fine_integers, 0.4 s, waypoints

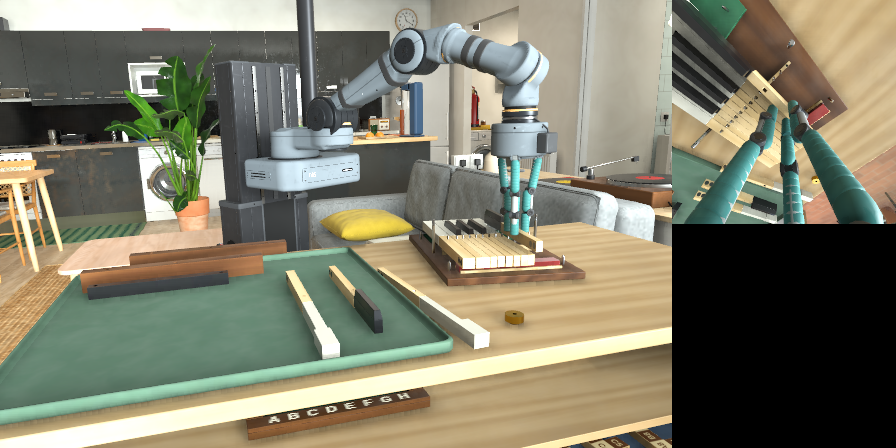R 707 14 79, 1 -1 -100, 66 75 0, 20. Base. Camera 1149 -894 303, -71 68 -21, 70 72 -4
70670,1367,7946,11032,29321,-77,2012,0,0,0

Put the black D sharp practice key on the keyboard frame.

70587,1371,7259,10917,28960,-238,1065,0,-2,-2
